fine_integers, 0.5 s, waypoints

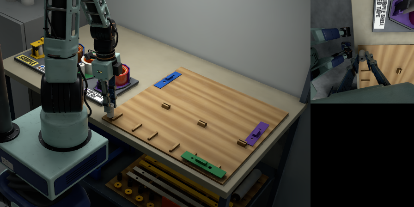R 311 83 67, 1 -10 -99, 97 26 -1, 24. Base. Camera -630 -768 954, 67 47 -57, 61 -79 7
31099,8318,6679,18655,24341,-1116,2379,0,0,0

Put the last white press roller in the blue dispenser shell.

32860,13705,15237,16385,25927,-1067,0,15,4,-1
